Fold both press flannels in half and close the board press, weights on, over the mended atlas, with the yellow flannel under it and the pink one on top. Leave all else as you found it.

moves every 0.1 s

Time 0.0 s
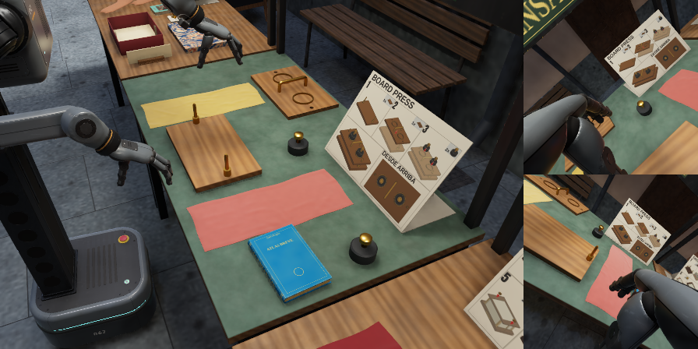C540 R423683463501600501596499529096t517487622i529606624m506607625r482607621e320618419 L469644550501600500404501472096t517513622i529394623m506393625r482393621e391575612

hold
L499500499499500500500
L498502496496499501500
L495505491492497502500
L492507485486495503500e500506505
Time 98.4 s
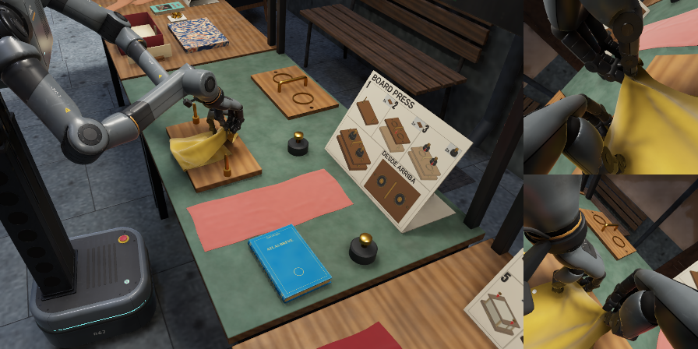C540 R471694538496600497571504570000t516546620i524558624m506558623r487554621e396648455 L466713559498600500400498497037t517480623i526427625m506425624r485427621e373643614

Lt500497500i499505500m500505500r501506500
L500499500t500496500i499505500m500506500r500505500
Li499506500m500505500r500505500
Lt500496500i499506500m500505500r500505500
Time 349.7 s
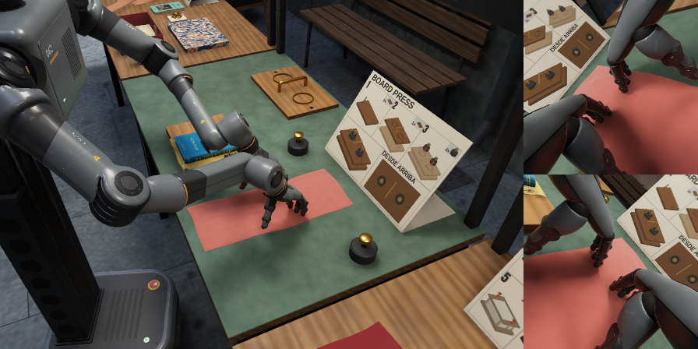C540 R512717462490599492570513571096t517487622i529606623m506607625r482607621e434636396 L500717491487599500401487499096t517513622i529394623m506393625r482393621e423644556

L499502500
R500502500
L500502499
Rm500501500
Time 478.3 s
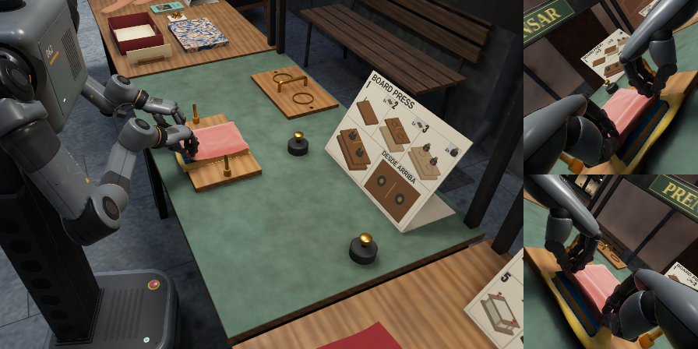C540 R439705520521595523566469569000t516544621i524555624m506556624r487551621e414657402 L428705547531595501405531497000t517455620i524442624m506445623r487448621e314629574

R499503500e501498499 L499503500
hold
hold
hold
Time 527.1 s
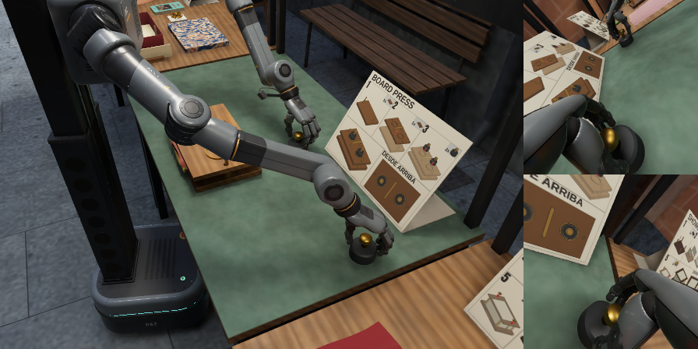C540 R565711433501600500599499486055t516511624i527582625m506583625r484583621e458632454 L530710545500600500428500569052t517487623i527419625m506418625r484418621e467604612

Rt500504500i500495500m500495500r500495500 Lt500496500i500505500m500505500r500505500
Rt500504500i500495500m500495500r500495500 L500500500t500496500i500505500m500505500r500505500
Rt500504500i500495500m500495500r500495500 Li500505500m500505500r500505500
Rt500504500i500495500m500495500r500495500 Lt500496500i500505500m500505500r500505500
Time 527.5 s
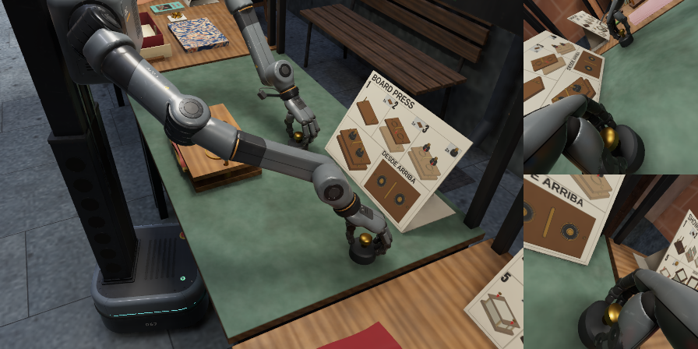C540 R565711433501600500599499486045t517515624i526576625m506577625r485577621e458632453 L530710545500600500428501569043t517483623i526424625m506424625r485424621e467604612

Rt500504500i500495500m500495500r500495500 Li499505500m500505500r500505500
Rt500504500i500495500m500495500r500495500 Lt499496500i499506500m500505500r500505500
Rt500504500i500495500m500495500r500495500 Lt500496500i499505500m500505500r500505500
Rt500504500i500496500m500495500r500495500 Lt500496500i499506500m500505500r500505500
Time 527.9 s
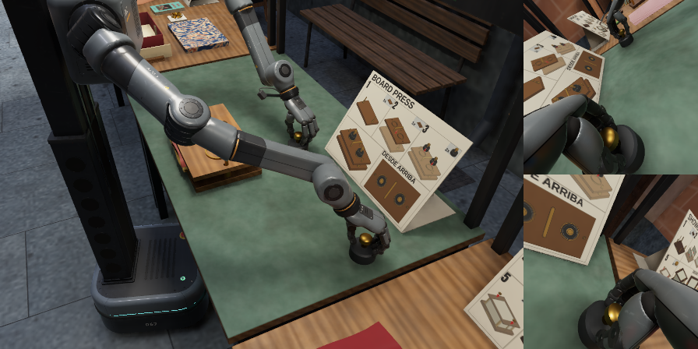C540 R565711433501600500599499486034t517520624i526570625m506571625r485571621e458632453 L530710545500600500428501569032t517479623i526431625m506430625r485430621e467604612

Rt500504500i500495500m500495500r500495500 Lt500496500i499506500m500505500r500504500
Rt500504500i500496500m500495500r500495500 Lt500496500i499506500m500505500r500505500
Rt500505500i500495500m500495500r500495500 Lt500496500i499506500m500505500r500504500
Rt500505500i500495500m500495500r500495500 Lt500496500i499506500m500505500r500504500
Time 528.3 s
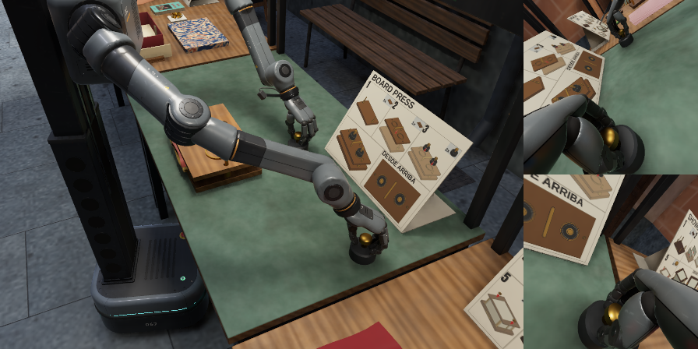C540 R565711433501600500599499486023t517525624i525564625m506565625r486565621e458632453 L530711545500600500428501569022t517475624i525437625m506437625r486436621e467604612

Rt500505500i500495500m500495500r500495500 Lt500496500i500501500m500505500r500505500
Rt500505500i500495500m500495500r500495500 Lt500495500i500500499m500505500
Rt500505500i500495500m500495500r500495500 Lt499500500m500505500r500505500
Rt501500500i500500499m500495500r500495500 Lt500501500m500505500r500505500
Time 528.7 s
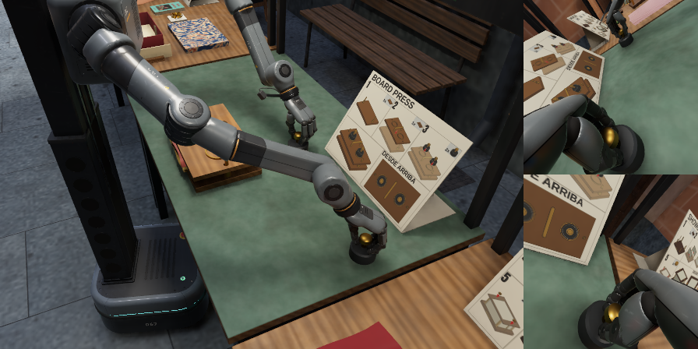C540 R565711433501600500599499486016t517528624i525561625m506560625r486560621e458632453 L530711545500600500428500569016t517472624i525436625m506442625r486440621e467604612

Rt500502499i500498499m500499499r501494500 Lm500503500r500505500
Rt502516496i499490497m500496498 Lt501484496i499508498m500504498
Rt503528490i499484495m500493496 Lt503472491i499515495m500506496
Lm500506496
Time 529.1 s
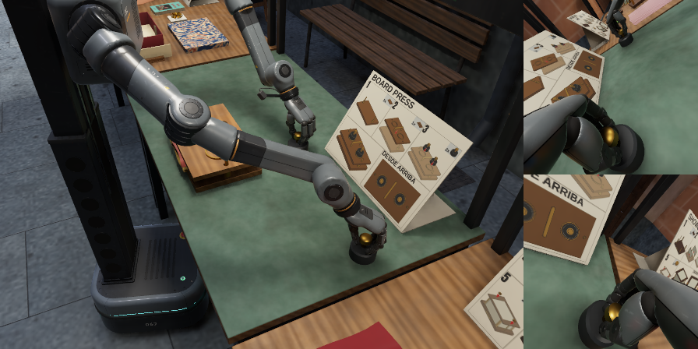C540 R565711433501600500599499486011t517531623i525559625m506559625r487554621e458632453 L530711545500600500428500569011t517468623i525438624m506444624r487445621e467604612

Rt503525491m500492497r500499500 Li499514495m500507496r500501500
Li499515495
R501498500t503527490i499483494m500491496 Lt503476491
Rt504530487i498481492m500490495 Lt503474490i499516494m500508496
Rt505534485i498480491m500489494 Lt504471488i499518493m500509496
Rm500489495 Lt504468486i498520492m500510495
Rt505533485
hold
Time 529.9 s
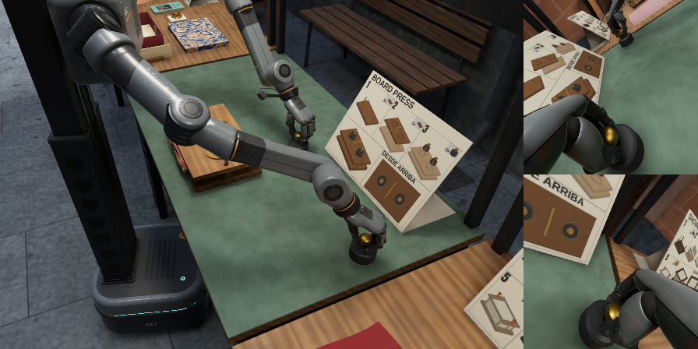C540 R565711433501600500599499486010t516532623i525559624m506559624r487553621e458632453 L530711546501600500428501569010t516467623i525438624m506444624r487446621e467604612

R501493500e501494499 L500494499e501494498
R501486500e501486499 L500486499e501486498
R501476500e501479500 L501476499e501478498
R499466501e500475497 L499468501e501471500
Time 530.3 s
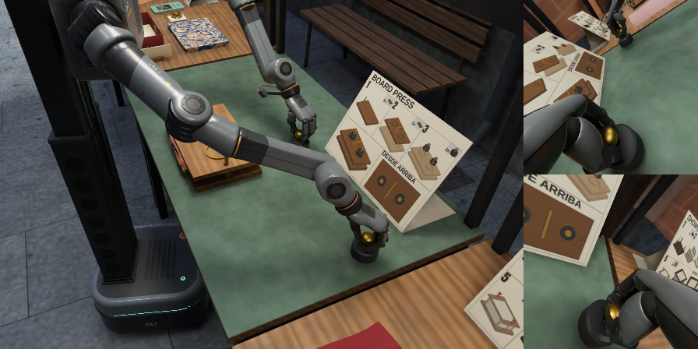C540 R566708433501600500599499486010t516533623i525559624m506559625r487553621e458628453 L531707545500600500428500569010t516467623i525438624m506444624r487446621e467600612

R497458501e496472491 L496461502e501465501
R496461501e496474491 L496463502e501467501
R497468501e498476496 L498469501e500472500
R499475501m500487494e500477500 L498476501e500477500
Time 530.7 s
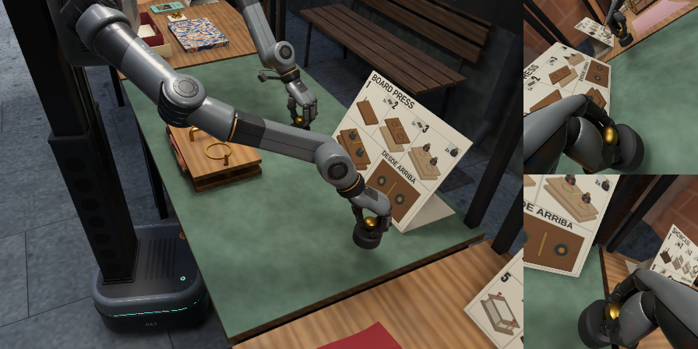C540 R565694433501600500599499486010t516533623i525559624m506559625r487553621e457617451 L530694545500600500428500569010t516467623i525438624m506444624r487446621e467587612

R500474500e501477500 L499476500e500477500
R499473500e501477500 L499474501e500476500
R497476501e502478502 L497476501e500479500
R497481502e503483504 L496482501e500486500
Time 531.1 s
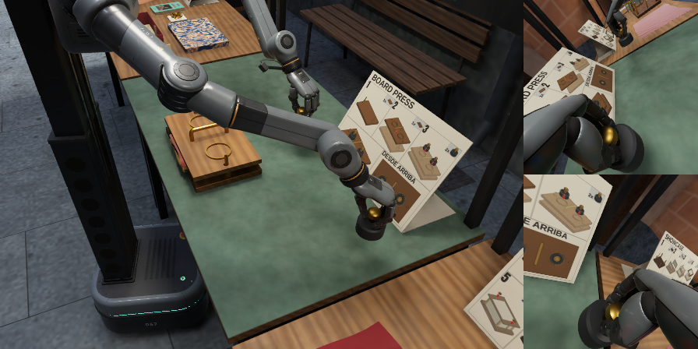C540 R566686433501600500599499486010t516533623i525559624m506559625r487553621e458608452 L531686545500600500428500569010t516467623i525438624m506444624r487446621e467579612

hold
hold
Lt506469486
hold
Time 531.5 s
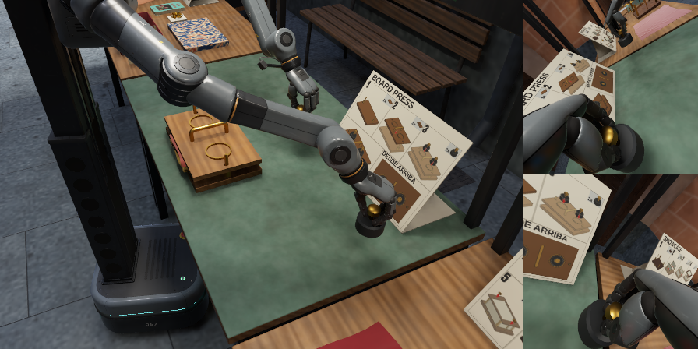C540 R566685433501600500599499486010t516533623i525559624m506559625r487553621e458606453 L531685545500600500428500569010t516467623i525438624m506444624r487446621e467578612

hold
R496492502 L496494502
R495492504500499500500 L495494503
R493492507500498500500 L494493503
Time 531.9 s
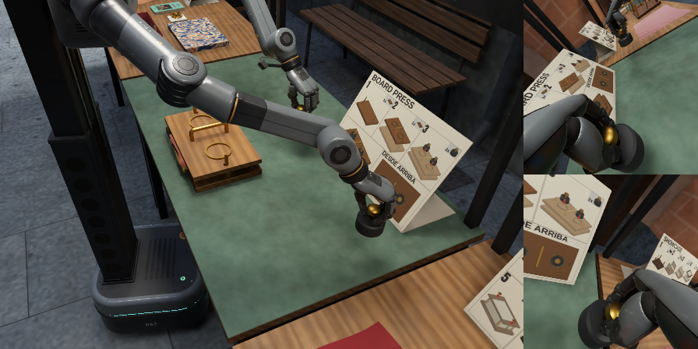C540 R565685434501600500599499486010t516533623i525559624m506559625r487553621e458606452 L531685545500600500428500569010t517467623i525438624m506444624r487446621e467577612

R492492510500497499500 L493493504
R489491514500497499500 L491493505
R486491517500496500500 L489492506
R484490521500495500500 L486491506
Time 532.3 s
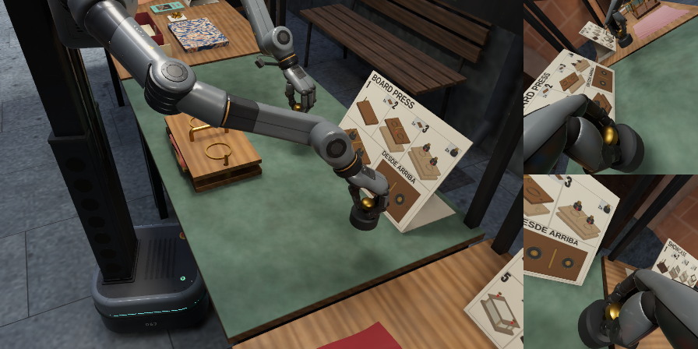C540 R562684439501600500600499491010t516533623i525559624m506559625r487553621e452607446 L528684547500600500428500569010t517467623i525438624m506444624r487446621e466576615

R482489525500495499500 L485490508499501499500
R479489528500494499500 L483490509
R477490530501493500500 L481491510
R475490531501492500500t505531487m500487493 L480490509500501500500
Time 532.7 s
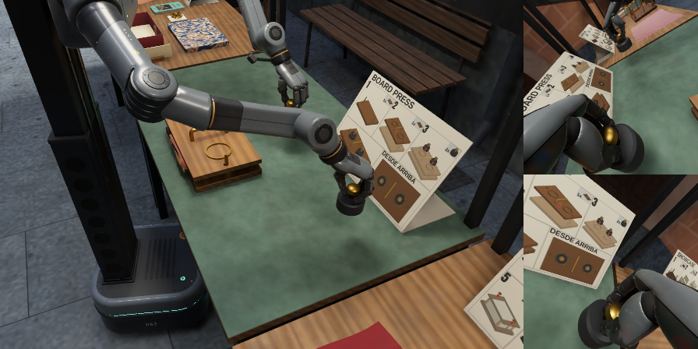C540 R554682450501600501600499500010t516533623i525559624m506559625r487553621e444607439 L522682550501600499428501570010t517467623i525438624m506444624r487446621e465574622

R474491531500492500500 L479491508
R474491530500493500500 L479491509500501500500
R476491529501493500500 L479492509499502500500
R475491530501492499500e489495490 L479493509e494496514
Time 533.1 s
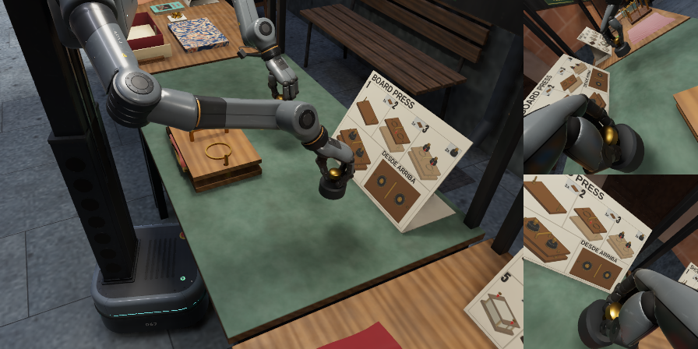C540 R544680463501600501599499511010t517533623i525559624m506559625r487553621e437606434 L514680554501600499430501571009t517467623i525438624m506444624r487446621e462572629

R474492530500492499500e489495491 L478494508500501500500i498521491e495496512
R474492529500492500500e490497493 L478494508500501499500e494496512
R474493528500492500500e491498494 L477495508500502500500e494497512
R473494528500493500500e491498495 L477495508500502500500e494497511
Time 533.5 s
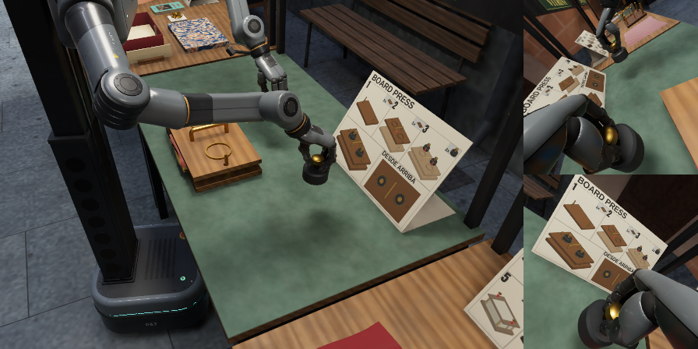C540 R534679475501600501597498523010t517533623i525559624m506559625r487553621e432605431 L506679557501600499431501572009t517467622i525438624m506444624r487446621e459571635

R472495529500493500500e491499496 L478495507e494498511
R472494529501492500500e492499496 L478495507500501500500e493498511
R472495529501492500500e493500496 L477496507500502500500e493499511
R472495528500493500500e493501497 L477496507e493499511
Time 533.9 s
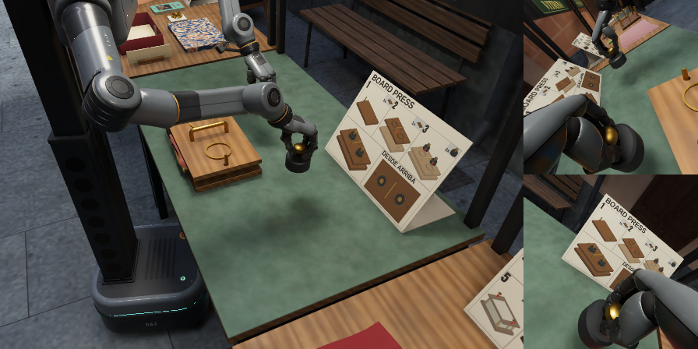C540 R523678487501600502594499533010t517532623i525559624m506559625r487553621e428606429 L497679560501600499433501574009t517467622i525438624m506444624r487446621e456571640

R472495527500493500500e494501499 L477497508499502500500e493499511
R471496527500492500500e494502499 L477497508
R472497527500492500500e495503500 L477497507500502500500
R472497527500493500500e495504500 L476497507500502500500
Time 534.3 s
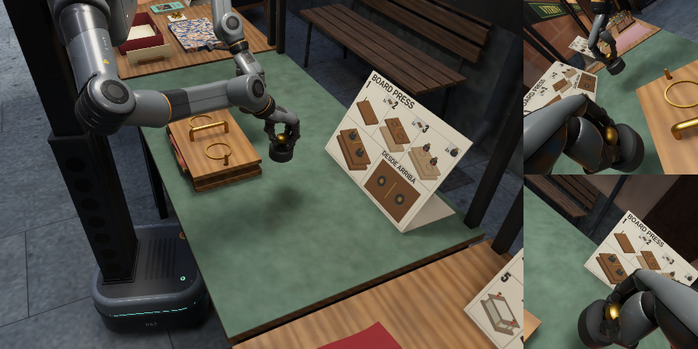C540 R513679497501600501591499542010t517532623i525559624m506559625r487553621e425607429 L489680563501600499434502575009t517467622i525438624m506444624r487446621e452571645

R472496526500493499500e495504501 L476497506500502500500
R470498526501493500500e494504501 L476498506500502500500
R469498526501493500500i498480492m500486492e495505501 L475498505500502500500
R469498524500493500500e495505501 L474499505500502500500
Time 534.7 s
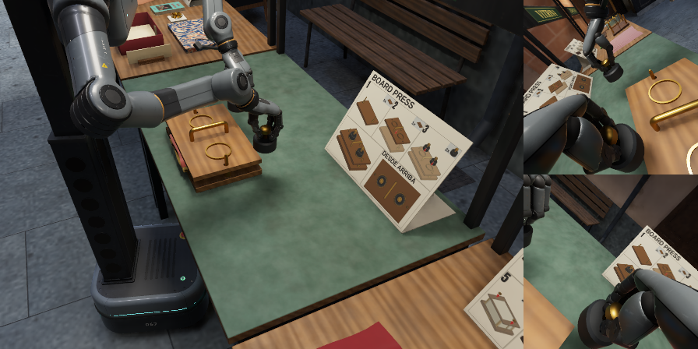C540 R500679510501600502585498553010t517532623i525559624m506559625r487553621e422610429 L478680566501600499437502577009t517467622i525438624m506444624r487446621e449572650

R468499522500492500500e494505501 L473499504500502500500
R467498521500492500500e492504501 L472499503500503500500
R465499518500492500500e491503500 L470500501
R464501515501492500500e489501499 L468501499500502500500i498522491m500509496
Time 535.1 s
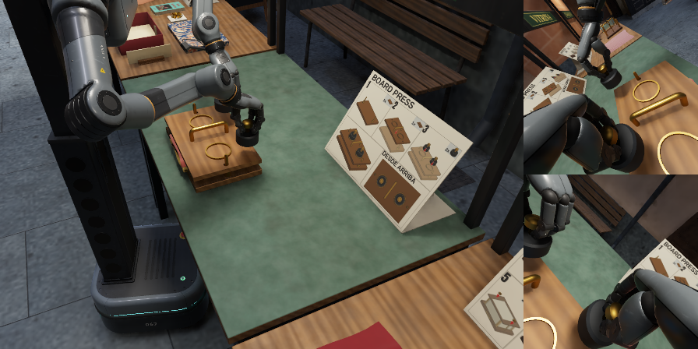C540 R486680519501600501578499562010t517532623i525559624m506559624r487553621e418612430 L467682567501600499439501579009t517467622i525438624m506444624r487446621e445573653

R464504511501492500500e488501498 L468502497500502500500
R467505508500493500500e488501498 L470505496500502500500
R471506505500495500500e488501499 L473507495500502500500e493519504
R476507503500496500500e489500499 L477507495500502500500e490521505
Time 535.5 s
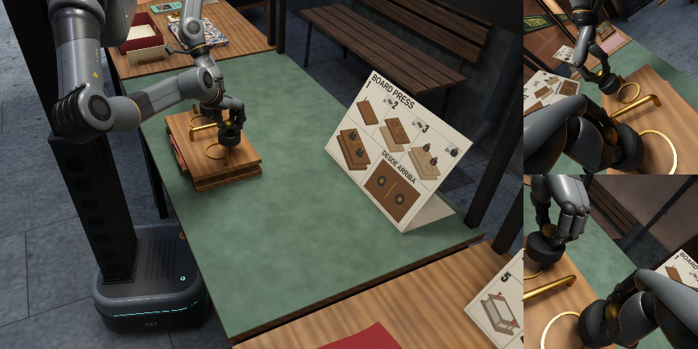C540 R472684522501600501572499570010t517532623i525559624m506559624r487553621e412613429 L455685566501600499441501581009t517467622i525438624m506444624r487446621e443580655

R479506502500496500500e490499499 L481506496e493517503
R483504501500497500500e492499499 L484504497499501500500e497511500
R487503500500498500500e494499499 L487502498
R491501500e497499499 L491500498
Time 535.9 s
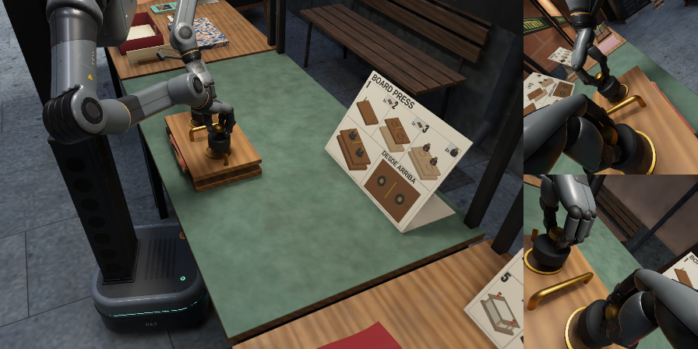C540 R465688523500600501569499573010t517532623i525559624m506559624r487553621e409614429 L448689564501600499443502582009t517467622i525438624m506444624r487446621e440586655

R494498500501499500500 L495499499e496503502
Le495502503
hold
L498496500
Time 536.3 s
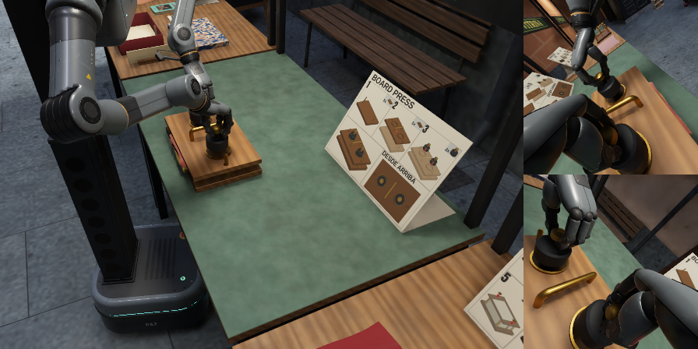C540 R464688523500600502568498573010t517532623i525559624m506559624r487553621e408613428 L447689564501600499443502582009t517467622i525438624m506444624r487446621e439587656

hold
hold
hold
R498497500
R497497500 L498496500
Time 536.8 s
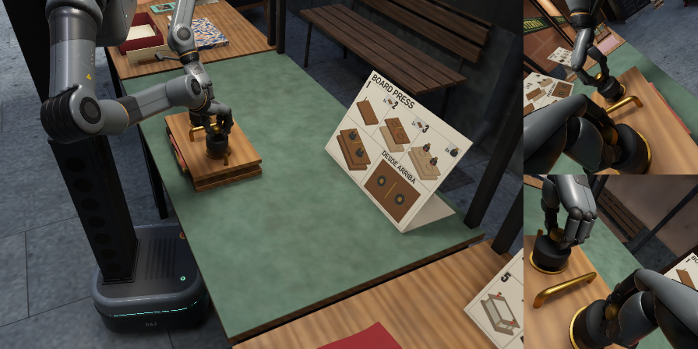C540 R464688523500600502568498573010t517532623i525559624m506559624r487553621e408613428 L447689564501600499443502582009t517467622i525438624m506444624r487446621e439587656

hold
Rt503531487
L498497500
hold
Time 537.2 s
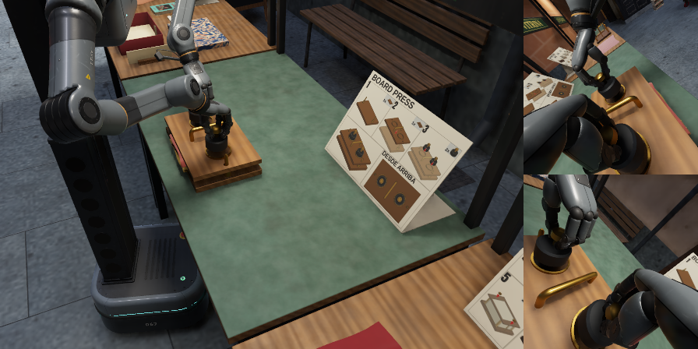C540 R464688523500600502568498573010t516532623i525559624m506559624r487553621e408613428 L447689564501600499443502582009t517467622i525438624m506444624r487446621e439587656

hold
R500496500
R500497500 L499497500
R501499499 L500498500
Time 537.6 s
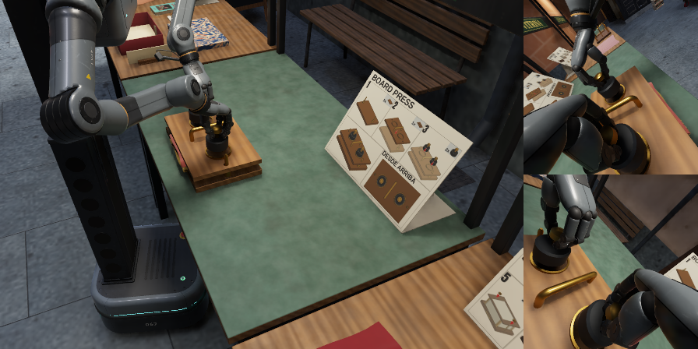C540 R464689523500600502568498573010t516532623i525559624m506559624r487553621e408613428 L447689564501600499443502582009t517467622i525438624m506444624r487446621e439587656

R501500499 L500499500t506470487
R500500500 L500500500
R500499500 L500500501
R500499500 L500499501
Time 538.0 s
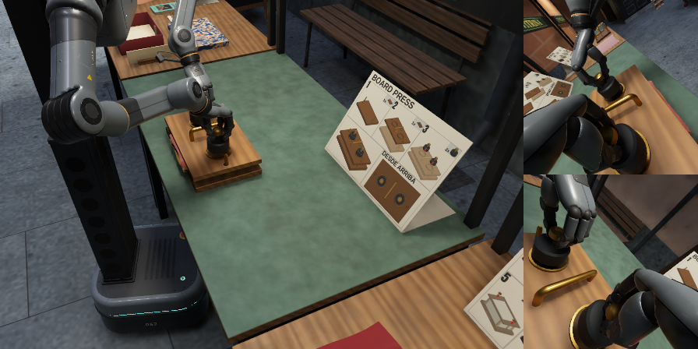C540 R465690522500600502568498573010t516532623i525559624m506559624r487553621e408614429 L447691564501600499443502582009t517467623i525438624m506444624r487446621e439588656

R500500500 L499499500
R499501500 L499500500
R499500499 L499500500
R498500500 L499500499
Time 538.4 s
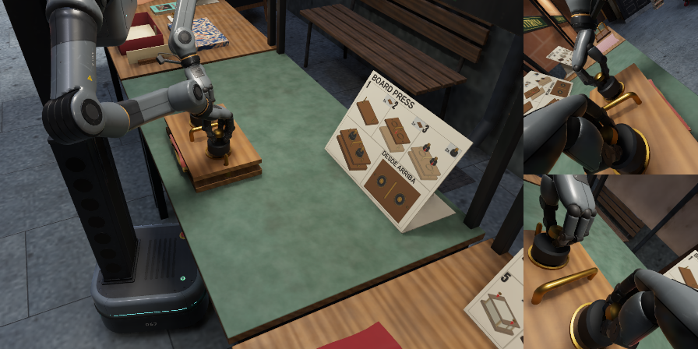C540 R465692522500600502568498573010t516532623i525559624m506559624r487553621e408615429 L447692564501600499443502582009t517467623i525438624m506444624r487446621e439589655

R498500500 L498500499
R498500500 L499500500
R499499500 L499500500
R499500501 L499500500
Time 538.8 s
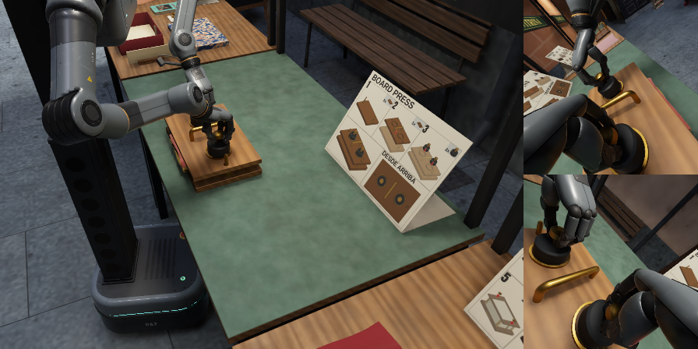C540 R465693522500600502568498573010t516532623i525559624m506559624r487553621e408615430 L447694564501600499443502582009t517467623i525438624m506444624r487446621e439591655

R499500500 L498500500
R499500500 L498500500
R499500500 L499501501
L499501501
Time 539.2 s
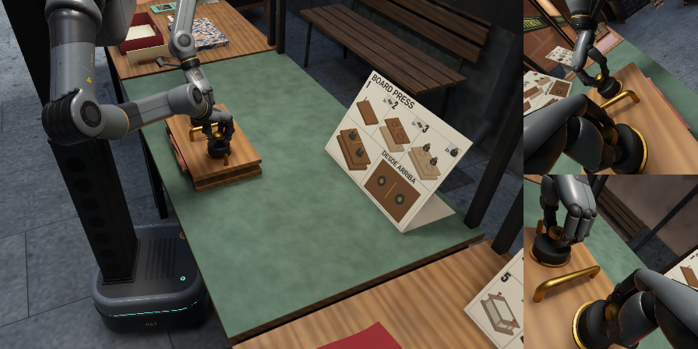C540 R465694522501600502568498573010t516532623i525559624m506559624r487553621e407616430 L447695564501600499443502582009t518467623i525438624m506444624r487446621e438592655

R500496500 L499496500
Lt504470487
L500497500
hold
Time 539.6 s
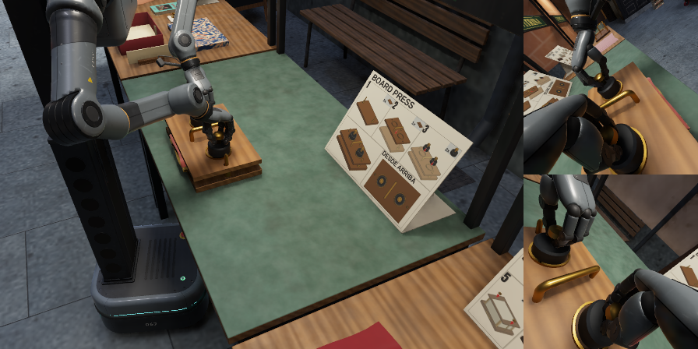C540 R465694522500600502568498573010t516532623i525559624m506559624r487553621e407616430 L447694564501600499443502582009t517467623i525438624m506444624r487446621e438591655

hold
hold
R498498500t505531487m500485492 L500498500
R498502500t504524491i499485494m500488494 L500502500t503477491i499517493m500506497
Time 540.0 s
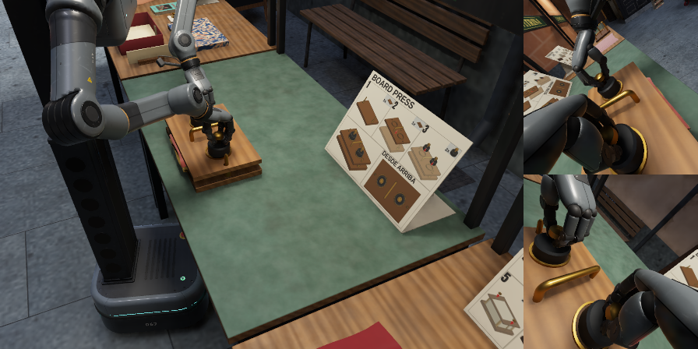C540 R465694522501600502568498573010t516532623i525559624m506559624r487553621e407616430 L447695564501600499443502582009t517467623i525438624m506444624r487446621e438591655

R498502500t501508498i500495499m500496499 L500502500t501492498i500506498m500502499
Rt499500500i500501500m500501500r500501500 Lt500501500i500499500m500499500r500499500
Rt499499500i500501500m500501500r500502500 L500502500t500502500i500499500m500499500r500498500
Rt499499500i500501500m500502500r500503500 Lt500502500i500499500m500498500r500497500
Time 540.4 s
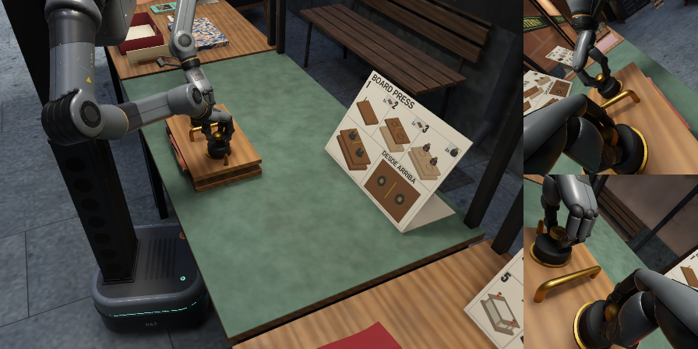C540 R464695523501600502568498573014t516531623i525561625m506561625r487554621e407616431 L447695564501600499443502582012t517468622i525436624m506443624r487445621e438592655

Rt500498500i500501500m500502500r500503500 Lt500503500i500498500m500497500r500497500
Rt500496500i500503500m500503500r500503500 Lt500504500i500497500m500496500r500497500
Li500496500
Rt500496500m500502500 Lt500504501m500498500
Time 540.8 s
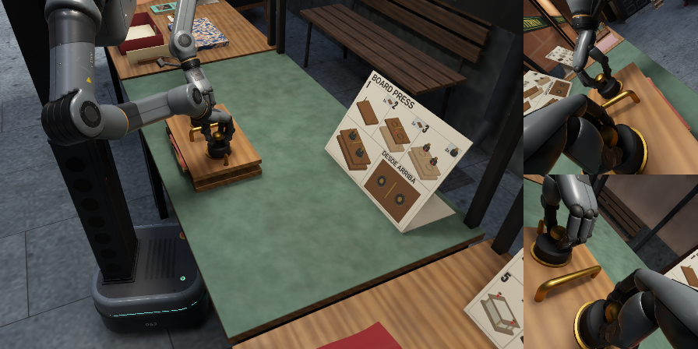C540 R464695522500600502568498573019t516528623i525564624m506564625r486557621e407616430 L447695564501600498443502582017t517470622i525434624m506439624r486442621e438592655

Rt499497500i500502500
Rt499495500i500505500m500504500r500505500 Lt500507501i501494501m500494500r499493500
Rt500490500i501512500m500509500r499515500 Lt500515501i501490500m500487500r499485500
Rt501488500i501514499m500510500r499513500 L499501502t500517501i501492500
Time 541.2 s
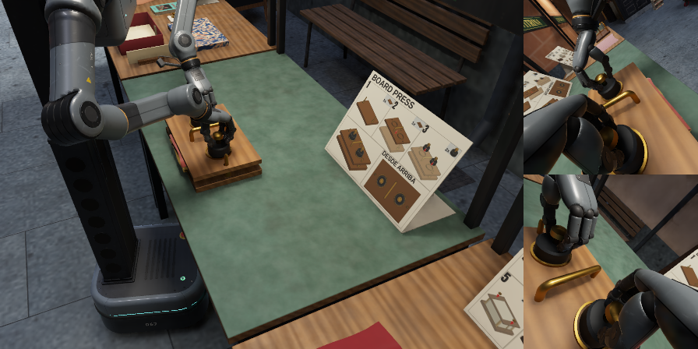C540 R464695522500600502568498573033t516521623i526571624m506570624r486566621e407616430 L447695564501600498443502582032t517477623i526426624m506431624r486432621e438592655

Ri501512499r499510500 Lt500516501i501493500r499490500
Rt501499500i501508499m500505500r499506500 Lt500506501i500499501m500497501
Rt500503501i500499501 Lt500497500m500498501
Rt500499501i500500501m500507500r499506500 Lt500497500i500496501m500494501r500495500
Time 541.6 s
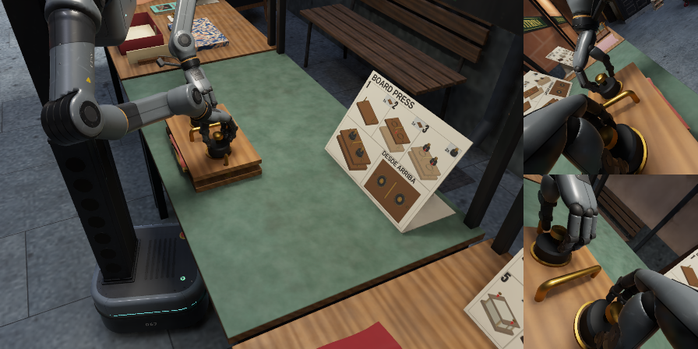C540 R464695522501600502568498573044t517517623i527579624m506576624r485575621e407616430 L447694564501600498443502582045t517486624i526424625m506426625r485425621e438592655

Rt500493501i500503501m500512500r499509500 L500501500501500500500t500503500i501490500m500488500r499491500
R500499500t500493500m500512500 Li501488500m500487500
Rm500509500 Lm500489500
Rm500501500 Li500500499m500495500
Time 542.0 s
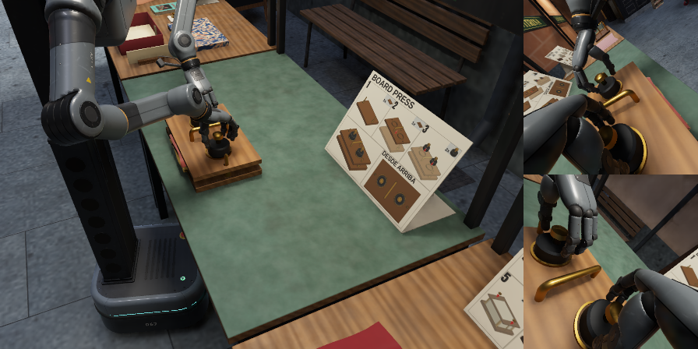C540 R464695522500600502568498573059t517510624i527583625m506588624r484583621e407616430 L447695564501600499443502582061t517490624i527413625m506412625r484417621e438592655

Rm500497500 Li500503500m500502500
Rm500496500 Lm500504500
Rm500497500 Li500502500m500504500
Li500501500
R501500500 L501500500
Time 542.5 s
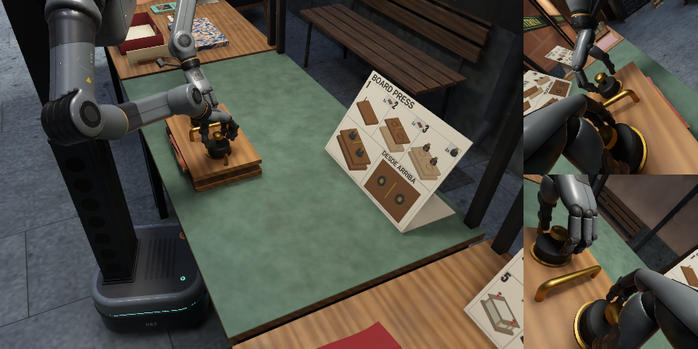C540 R464694522500600502568498573057t517510624i527583625m506584624r484583621e407616430 L447695564501600499443501582058t517490624i527417625m506416625r484416621e438592655

hold
R501500500
hold
hold
hold
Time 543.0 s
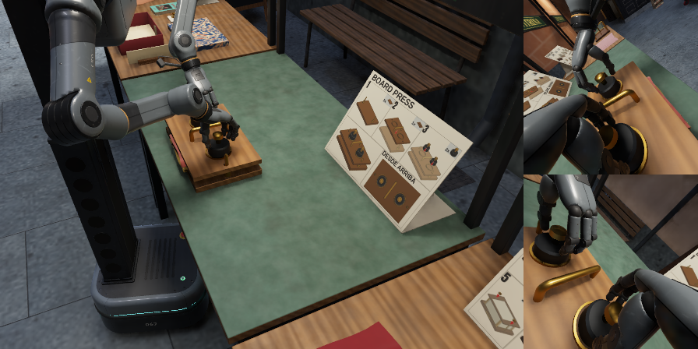C540 R465694522500600502568498573057t517510624i527583625m506584624r484583621e407616430 L447695564501600499443501582058t517490624i527416625m506416625r484416621e438592655

R500498500i500501500r500501500 L500497500
R500495500t500499500i500502500m500501500r500502500 L500494500t500501500i500499500m500499500r500499500
R500489500 L501489500
R500484500t500497500i500502500m500502500r500503500 L501484501t500503500i500497500m500497500r500497500
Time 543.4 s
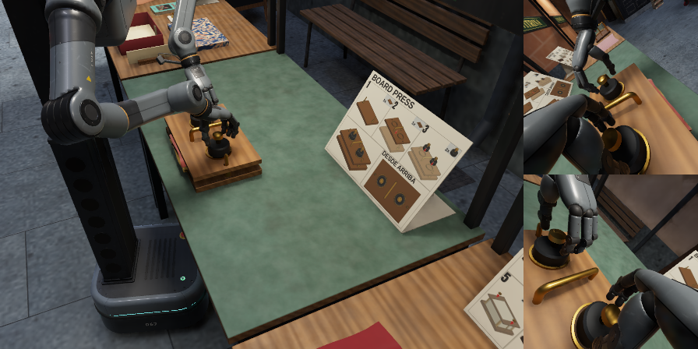C540 R465691522500600502568498573059t516510624i527585625m506585624r484585621e408615430 L448691564501600499443502582059t517491624i527416625m506415625r484416621e439590656

R502479499t500496500i500503500m500503500r500503500 L502479502t500503500i500497500m500497500r500496500
R504475497499501500500t500497500i500502500m500502500 L504476505r500497500e500477505
R511476491499502500500t500495500i500505500m500505500r500505500 L509478513t500505500i500495500m500495500r500495500
R518481484500503501500t500498500i500502500m500502500r500502500 L514481521t500503500i500497500m500498500r500498500
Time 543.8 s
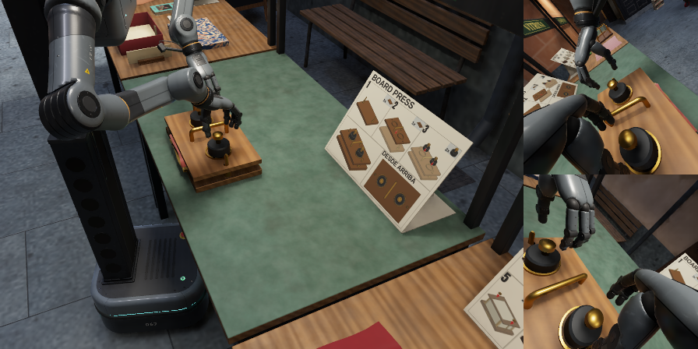C540 R468682519500600501569499572067t516505624i527589625m506589624r484589621e410609427 L450682568501600499443502582068t517495624i527411625m506411625r484411621e437581659

R523485480500504501500t500494500i501506500m500506500r499506500 L516485526500501501500t500507500i501494500m500494500r499494500
R523488478500505500500t500498500i500502500m500502500r500502500 L515488528t500503500i500498500m500497500r500498500
R522489477499505500500t500493500i501507500m500507500r499506500 L514489529501500500500t500506500i501494500m500494500r499494500
R522490476499505500500t500497500i500502500m500502500r500502500 L514490529t500503500i500497500m500497500r500497500
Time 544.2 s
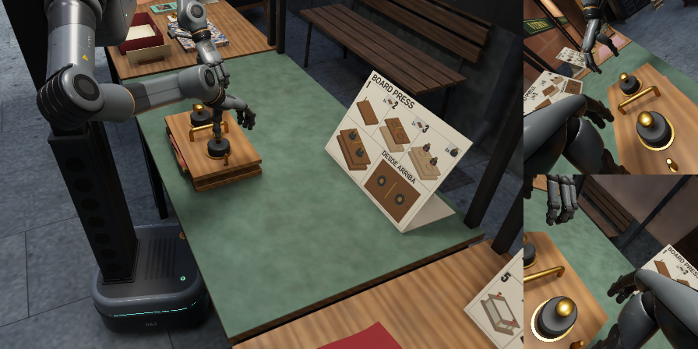C540 R478676510500600501574500567078t516500624i528594625m506594624r483594621e413600423 L457676580501600500443501583079t517501624i528406625m506406625r483406621e429570665

R523491475500506500500t501493500i501506500m500507500r499506500 L513491528t500506500i501494500m500494500r499494500
R522492474500506500500t501497500i500502500m500503500r500503500 L513491528t500503500i500497500m500497500r500497500
R521492474500506500500t500495500i501506500m500506500r499506500 L512491528t500505500i500495500m500495500r500495500
R522492474500506499500i500503500m500503500r500503500 L512492529
